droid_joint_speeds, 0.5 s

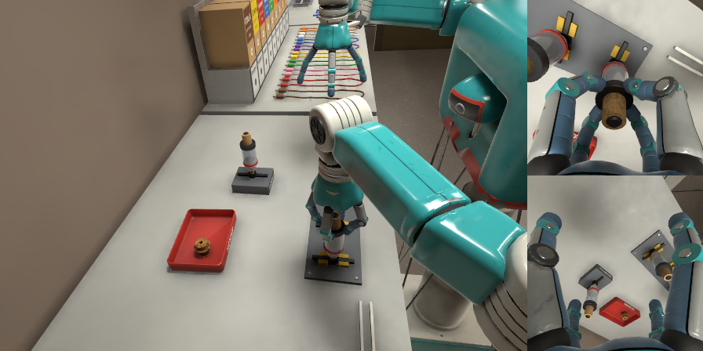R joints 92 29 -50 91 95 -113 -7, 416 -48 256, 0 0 -100, 0 100 0, 126, tips 0 -73 123, 72 0 123, 0 72 123, -72 0 123. L joints 64 69 -53 117 -89 96 -140, 405 287 116, -1 0 -100, -93 36 1, 31, tips 0 21 122, 22 0 122, 0 -24 122, -23 0 122. Torso joints 462. Base. Camera 425 689 564, 19 -76 -63, -98 -16 -10

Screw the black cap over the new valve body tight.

[0.00, 0.00, 0.00, 0.00, 0.00, 0.00, 0.00, 0.00, 0.000, 0.000, 0.000, 0.000, 0.000, 0.000, 0.000, 0.000, 0.000, 0.000, 0.000, 0.000, -0.01, 0.00, 0.01, 0.00, 0.00, 0.00, -0.63, 0.87, 0.000, 0.000, 0.000, 0.000, 0.000, 0.000, 0.000, 0.000, 0.000, 0.000, 0.000, 0.000, 0.000, 0.000, 0.000, 0.000]
